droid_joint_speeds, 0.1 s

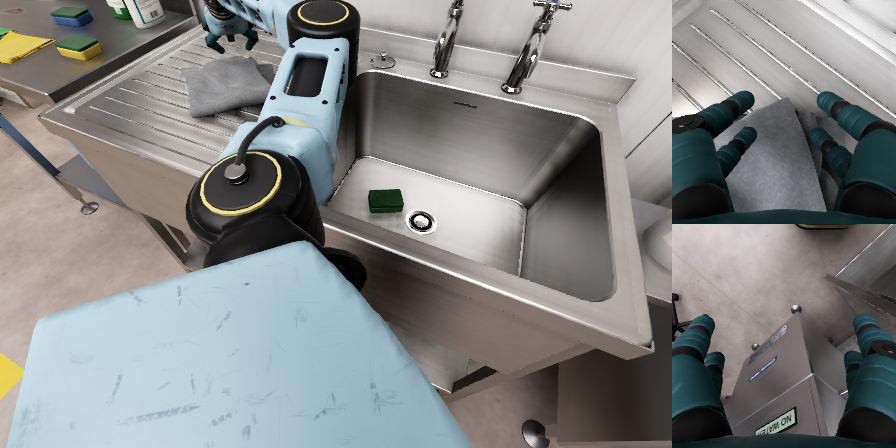R joints 145 54 -126 109 -59 91 136, 418 -242 1033, 0 0 -100, 0 100 0, 112, tips 19 -66 131, 19 66 131, -19 66 131, -19 -66 131. L joints 98 54 82 61 112 57 -127, 114 911 976, 6 68 -73, 100 -8 0, 51, tips 19 35 131, 19 -32 131, -19 -34 131, -19 33 131. Torso joints 607. Camera 77 71 1298, 20 56 -80, 94 -34 0

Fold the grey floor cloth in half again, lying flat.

[0.00, 0.00, 0.00, 0.00, 0.00, 0.00, 0.00, 0.00, 0.000, 0.000, 0.000, 0.000, 0.000, 0.000, 0.000, 0.000, 0.000, 0.000, 0.000, 0.000, -0.09, 0.14, 0.13, -0.24, 0.00, -0.20, 0.10, 0.72, 0.000, -0.033, -0.002, 0.000, 0.012, -0.002, 0.000, 0.036, -0.002, 0.000, -0.012, -0.001, 0.000]
